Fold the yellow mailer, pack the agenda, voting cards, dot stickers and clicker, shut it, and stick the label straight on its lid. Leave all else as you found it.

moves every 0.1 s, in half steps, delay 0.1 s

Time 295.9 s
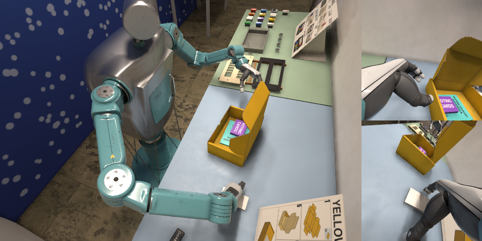C549 R522693320498600498569503572096t515480618i521613621m504614621e442625309 L563667436471553420406500534050t515486624i521421626m504421625e504676525

R503498504500534498500
R503500504500536498500
R503498504500536498500
R503498504500536500500
R503498504500536500500
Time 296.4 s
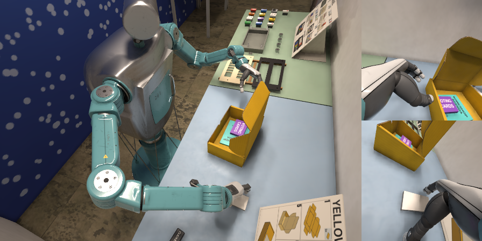C549 R523693321498600498588503547096t515480618i521613621m504614621e436622308 L563667436471553420406500534050t515486624i521421626m504421625e504676525

R503498504500536498500e492482497
R503500504500536498500
R503498506500536498500
R503500506500536498500
R503498504500536498500
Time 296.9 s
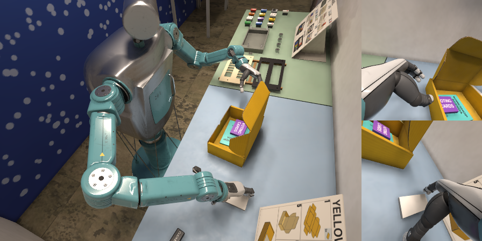C549 R524693322499600498598502519096t515480618i521613621m504614621e435619308 L563667436471553420406500534050t515486624i521421626m504421625e504676525

R503498504502536500500
R505500505502536500500
R505500505500536498500
R505500505500536498500
R503500506500536498500
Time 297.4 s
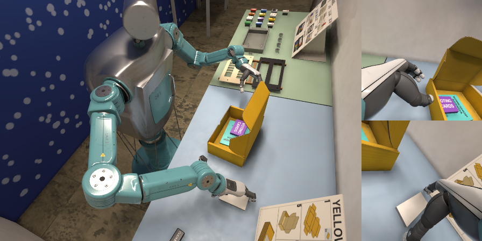C549 R525693323499600500599500483096t515480618i521613621m504614621e435621308 L563667436471553420406500534050t515486624i521421626m504421625e504676525

R503498506500536498500
R503498504500538498500e518502504
R506498503500536498500
R505500505500536500500
R503500504500534500500
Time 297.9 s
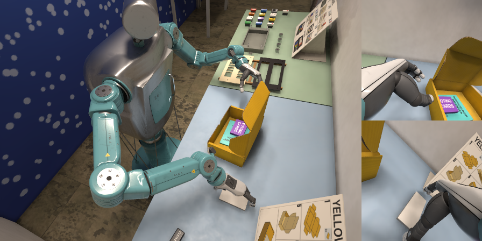C549 R527692324501600500589499455096t515480618i521613621m504614621e439622309 L563667436471553420406500534050t515486624i521421626m504421625e503675525

R501500504498528500500
R501500504500520500500
R502500502500512500500
hold
R500500500
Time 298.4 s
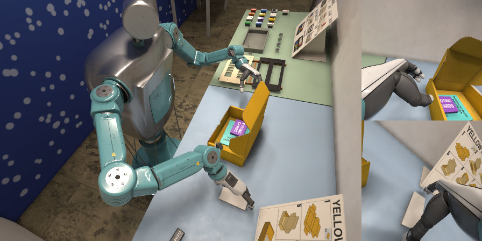C549 R527692325501600499578499438096t515480618i521613621m504614621e443624310 L563667436471553420406500534050t515486624i521421626m504421625e503675525

hold
Rt500501501i500498500m500498501
R500504498500496500500t500501500i500496501m500499500
R501508496500494500500t500506502i500494502m500498501
R501512496500490500500t500501501i501502499m500501500
R501516496500486500500t500504502i500501499m500499501
R501518496500486498500t500499500i501508496m500499501
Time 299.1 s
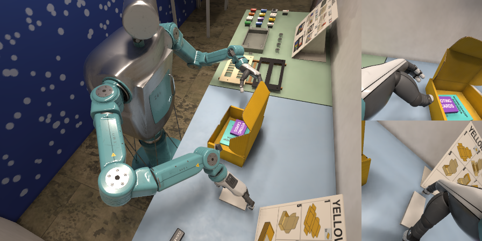C549 R527693325501600499581499441096t515484620i521604625m504613621e443624310 L563667436471553420406500534050t515486624i521421626m504421625e503675525

R503518494500486498500i500508496
R502514496498488500500t500498500m500499501
R502510498498492500500i500507497
hold
hold
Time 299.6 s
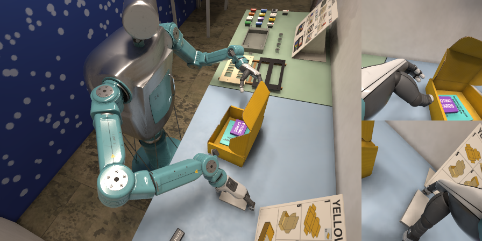C549 R528698324502600499587498451096t515482620i521610623m504612623e441625310 L563667436471553420406500534050t515486624i521421626m504421625e503675525

hold
R500502500
R500506500
R500506502
R500506502
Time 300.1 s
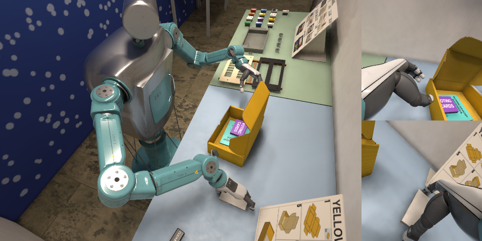C549 R528698324502600499587498451096t515482620i521612622m504611623e442626310 L563667436471553420406500534050t515486624i521421626m504421625e503675525

R500508500
R500500500
Rt501501500
hold
hold
hold
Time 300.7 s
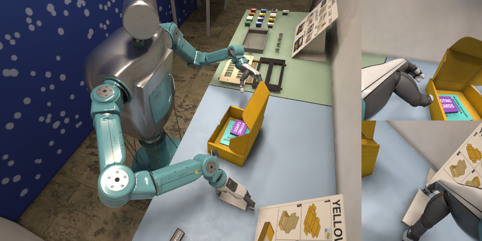C549 R528698324502600499587498451096t515483620i521612622m504612623e442626310 L563667436471553420406500534050t515486624i521421626m504421625e503675525

hold
Rt500503501i500492503m500497501
Rt500505503i500490504m500495503
R500502500
R500504500i500495501m500495502
Rt500506502m500493501
Rt500502501
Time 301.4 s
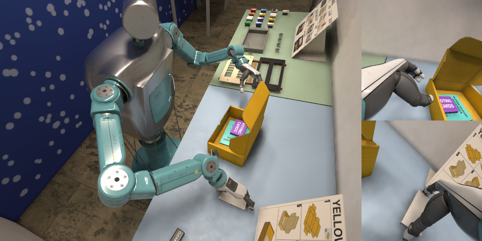C549 R528698324502600498587497451096t515485622i521601626m504609625e442626310 L563667436471553420406500534050t515486624i521421626m504421625e503675525

R498504500i500502500
hold
R498504500m500495501
Rm500494500
hold
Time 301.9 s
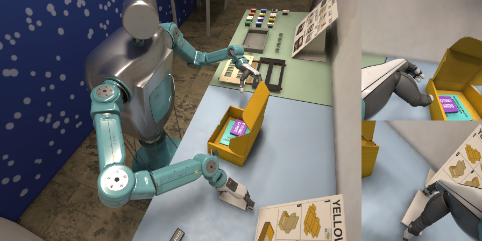C549 R528698324502600498587497451096t515486622i521603625m504605625e441626310 L563667436471553420406500534050t515486624i521421626m504421625e503675525

Rm500494500
R500502500m500493500
Rm500493501
Rt500505502i500498501m500498501
R498504500t500512504i500494502m500497501
Rt500518505i500490503m500495501
R500504500t500519504
